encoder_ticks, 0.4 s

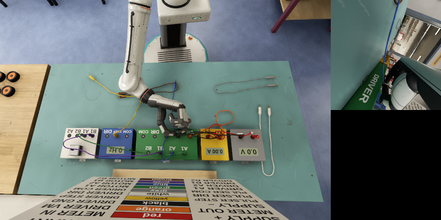R joints 22 53 80 -63 -80 -11, 862 -69 68, 95 16 -26, -17 99 -1, 0, tips 24 51 154, 25 82 157, 9 62 99, -14 55 89, -30 56 80. Torso joints 495. Base. Camera 983 -98 774, -32 -2 -95, 7 100 -5
2302,2655,2959,1336,1143,1925,0,24,51,154,25,82,157,9,62,99,-14,55,89,-30,56,80,495,0,0,2048

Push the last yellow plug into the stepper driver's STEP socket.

2301,2651,2959,1334,1145,1929,1,24,50,155,25,83,157,9,63,104,-14,57,93,-30,55,84,495,0,0,2048
